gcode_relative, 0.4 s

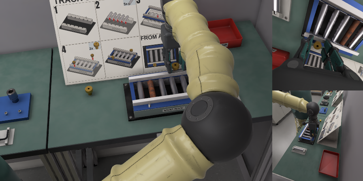R 780 27 934, 0 -1 -100, -89 46 -1, 36. Camera 219 -543 1700, 38 55 -74, 77 -63 -7

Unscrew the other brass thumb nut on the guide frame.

G91 G1 X0.5 Y-0.3 Z0.4 A0.0 B0.1 C-22.2 S36.4
